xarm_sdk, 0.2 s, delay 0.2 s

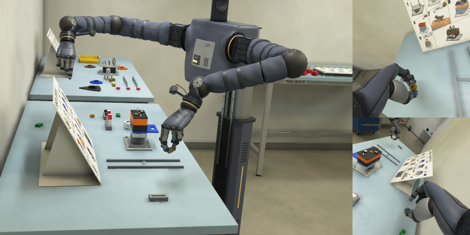R 579 -289 1088, 0 0 -100, 45 89 0, 10, tips 16 29 125, 15 65 125, 7 44 74, -10 40 66, -21 39 60. L 519 340 964, 0 0 -100, -99 -17 0, 14, tips 16 -32 124, 24 -61 125, 7 -62 125, -10 -43 56, -22 -42 51. Base. Camera 1465 1550 1490, -60 -76 -27, -79 60 8
right.set_servo_cartesian([579.0, -289.0, 1087.8, 180.0, 0.0, 153.0])
right.set_gripper_position(89)
right.move_thumb(15.6, 29.3, 124.6)
right.move_index(15.3, 64.8, 125.4)
right.move_middle(6.7, 43.9, 73.7)
right.move_ring(-9.8, 40.3, 66.0)
right.move_little(-21.1, 38.7, 59.9)
left.set_servo_cartesian([518.6, 340.3, 964.0, -179.9, 0.2, -80.4])
left.set_gripper_position(128)
left.move_thumb(15.6, -31.9, 124.4)
left.move_index(23.9, -60.7, 125.3)
left.move_middle(6.6, -61.9, 125.5)
left.move_ring(-10.1, -43.2, 55.8)
left.move_little(-21.9, -41.9, 50.8)
base.move(0.0, 0.0, 0.0)

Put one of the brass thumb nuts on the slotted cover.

right.set_servo_cartesian([578.9, -288.9, 1087.8, 180.0, 0.0, 152.9])
right.set_gripper_position(93)
right.move_thumb(15.7, 29.1, 124.7)
right.move_index(15.2, 64.0, 124.6)
right.move_middle(6.7, 44.0, 73.9)
right.move_ring(-9.9, 40.1, 65.3)
right.move_little(-20.8, 38.6, 59.9)
left.set_servo_cartesian([489.8, 230.2, 985.1, -180.2, -0.1, -67.6])
left.set_gripper_position(4)
left.move_thumb(16.5, -43.0, 121.3)
left.move_index(22.8, -55.6, 123.8)
left.move_middle(6.4, -56.0, 123.3)
left.move_ring(-10.1, -42.9, 55.7)
left.move_little(-21.3, -41.3, 51.2)
